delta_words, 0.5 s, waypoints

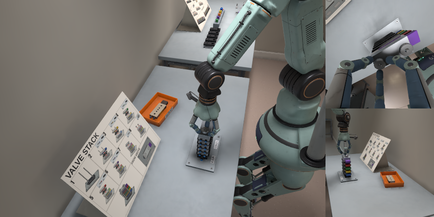R 122 705 622, 1 100 0, 99 -1 15, 35, tips 0 -26 147, 22 12 146, -22 13 147. Base. Camera 887, -4 68 73, 100 6 0

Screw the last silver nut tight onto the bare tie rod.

R right 1 cw 4 close 13t500504500i494497500m507496500
